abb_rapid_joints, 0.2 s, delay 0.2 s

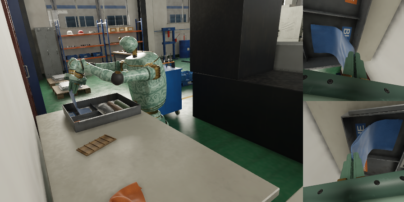R joints 105 30 -75 84 -129 97 108, 656 -114 191, 36 25 -90, -92 -5 -39, 3. L joints 105 11 -71 73 105 -105 -2, 652 3 199, 36 -21 -91, 92 -4 38, 3. Torso joints 211. Base. Camera 931 1497 570, -50 -80 -32, -83 55 -7
T_ROB_R: MoveAbsJ [105.1,29.9,-74.6,83.7,-128.8,97.1,108.1], vmax, fine, tool0;
T_ROB_R: g_MoveTo 2.8;
T_ROB_L: MoveAbsJ [104.6,11.0,-70.9,73.3,105.2,-105.1,-1.9], vmax, fine, tool0;
T_ROB_L: g_MoveTo 2.5;
Set_torso [210.5];
Set_base [0.0,0.0,0.0];

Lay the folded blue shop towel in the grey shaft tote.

T_ROB_R: MoveAbsJ [102.7,26.8,-75.0,76.5,-130.8,91.6,106.1], vmax, fine, tool0;
T_ROB_R: g_MoveTo 0.5;
T_ROB_L: MoveAbsJ [102.0,7.9,-70.3,65.1,97.5,-99.3,-10.3], vmax, fine, tool0;
T_ROB_L: g_MoveTo 0.0;
Set_base [0.1,-0.1,0.0];
